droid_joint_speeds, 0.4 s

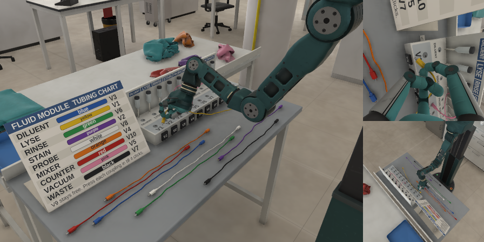R joints -2 22 90 32 -108 36, 579 98 997, 58 17 -80, 71 -58 39, 14, tips 0 29 107, 10 6 149, -5 3 148. Torso joints 815. Base. Camera -168 782 1625, 59 -60 -54, -72 -69 0

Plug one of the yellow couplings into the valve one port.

[-0.15, -0.10, 0.15, -0.48, 0.09, -0.55, 1.00, 0.000, 0.000, 0.000, 0.000, 0.000, 0.000, 0.000, 0.000, 0.000, 0.000, 0.000, 0.000, 0.000]
